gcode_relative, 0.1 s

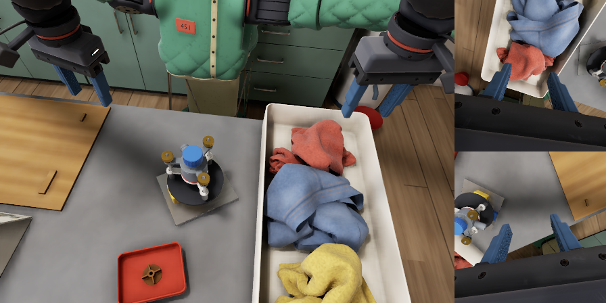R 641 -114 1092, 0 0 -100, -28 -96 0, 60. L 648 378 1132, -1 0 -100, 17 -99 0, 56. Base. Camera 1002 172 1470, -57 -4 -82, -11 99 3

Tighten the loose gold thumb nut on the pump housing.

M2
